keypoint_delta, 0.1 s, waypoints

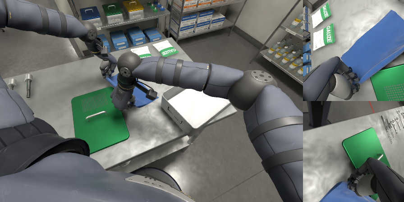R -88 482 304, 18 90 41, -69 41 -60, 0, tips 15 38 125, 22 50 126, 4 49 127, -13 47 121, -28 49 109. L -221 486 476, -34 90 -27, -68 -43 -59, 0, tips 15 -33 124, 22 -46 124, 4 -45 124, -12 -47 122, -28 -49 109. Camera 539, 0 83 55, 100 0 0

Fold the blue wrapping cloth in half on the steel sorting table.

R500500500503499503497502498t501516495i499492497m500494497r500501501 L500500501500500499500500499t502490497i498505498m500502499l500500500
